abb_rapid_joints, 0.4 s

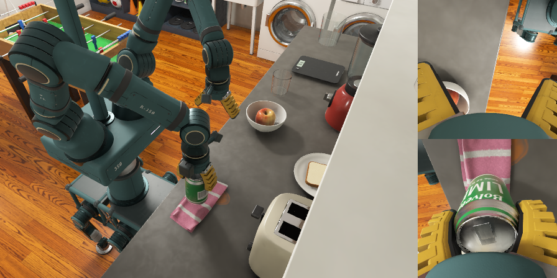R joints -10 27 3 109 -28 52 -58, 506 -117 124, 0 -1 -100, 100 -1 0, 60. L joints -2 16 20 117 -28 59 -52, 444 107 186, 0 0 -100, -100 1 0, 87. Torso joints 105. Camera 794 -549 800, -35 61 -71, 87 50 0
T_ROB_R: MoveAbsJ [-10.1,27.0,3.3,109.4,-27.6,52.1,-57.5], vmax, fine, tool0;
T_ROB_R: g_MoveTo 60.4;
T_ROB_L: MoveAbsJ [-1.6,15.7,20.0,117.1,-28.5,58.9,-52.4], vmax, fine, tool0;
T_ROB_L: g_MoveTo 87.1;
Set_torso [104.5];

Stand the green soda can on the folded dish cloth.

T_ROB_R: MoveAbsJ [-10.6,27.3,3.5,109.5,-27.6,51.9,-56.7], vmax, fine, tool0;
T_ROB_R: g_MoveTo 51.5;
T_ROB_L: MoveAbsJ [-1.5,15.6,20.0,117.2,-28.4,58.9,-52.5], vmax, fine, tool0;
T_ROB_L: g_MoveTo 87.2;
